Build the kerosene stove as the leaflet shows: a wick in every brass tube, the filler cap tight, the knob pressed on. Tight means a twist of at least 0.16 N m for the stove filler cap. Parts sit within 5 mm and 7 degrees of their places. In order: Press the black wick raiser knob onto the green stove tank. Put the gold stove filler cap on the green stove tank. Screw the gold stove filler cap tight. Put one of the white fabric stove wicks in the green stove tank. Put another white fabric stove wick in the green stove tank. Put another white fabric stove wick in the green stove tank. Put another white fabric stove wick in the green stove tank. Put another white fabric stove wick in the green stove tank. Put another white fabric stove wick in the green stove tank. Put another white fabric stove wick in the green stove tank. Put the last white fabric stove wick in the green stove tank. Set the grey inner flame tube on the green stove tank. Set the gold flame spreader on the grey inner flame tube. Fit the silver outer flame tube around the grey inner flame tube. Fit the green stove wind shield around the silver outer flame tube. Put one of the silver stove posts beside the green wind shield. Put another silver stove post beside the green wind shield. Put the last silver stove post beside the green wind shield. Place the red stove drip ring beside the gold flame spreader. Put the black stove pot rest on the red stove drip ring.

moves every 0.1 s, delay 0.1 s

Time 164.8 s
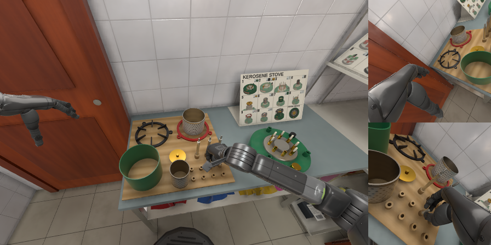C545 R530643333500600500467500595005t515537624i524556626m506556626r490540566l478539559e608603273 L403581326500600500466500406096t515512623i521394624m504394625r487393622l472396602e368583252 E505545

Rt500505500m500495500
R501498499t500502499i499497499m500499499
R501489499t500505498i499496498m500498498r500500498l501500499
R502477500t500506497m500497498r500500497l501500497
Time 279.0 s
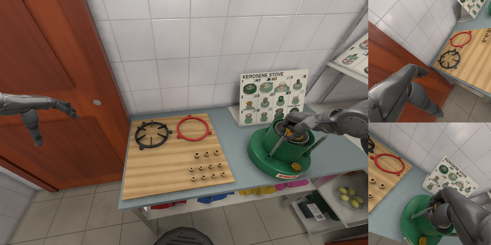C545 R591602335499600503491497600000t515537624i516560625m506544566r490541558l479540553e628589249 L403581326500600500466500406096t515512623i521394624m504394625r487393622l472396602e368583252 E505545

hold
hold
hold
R500500501
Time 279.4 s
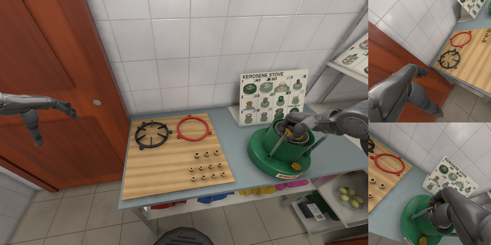C545 R591602335499600503491497600000t515537624i516560625m506544566r490541558l479540553e628589249 L403581326500600501466500406096t515512623i521394624m504394625r487393622l472396602e368583252 E505545

R499500501
hold
hold
hold
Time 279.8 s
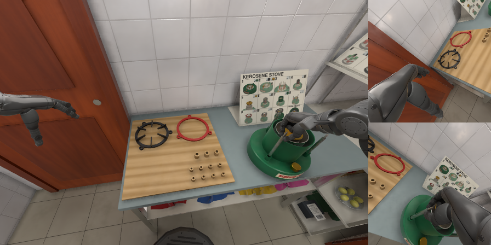C545 R591602336499600503491497600000t515537624i516560625m506544566r490541558l479540553e628589249 L403581326500600501466500406096t515512623i521394624m504394625r487393622l472396602e368583252 E505545

hold
R502501499
R503503499501501501500
R502505499
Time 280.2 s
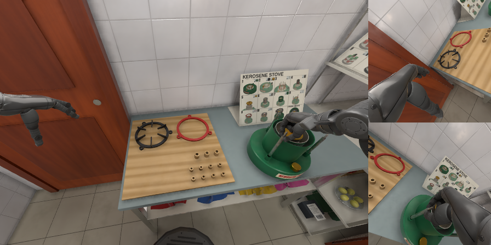C545 R591602336499600503491497600000t515537624i516560625m506544566r490541558l479540553e628589249 L403581326500600501466500406096t515512623i521394624m504394625r487393622l472396602e368583252 E505545

R501506499
R500506500
R500507500
R500506501
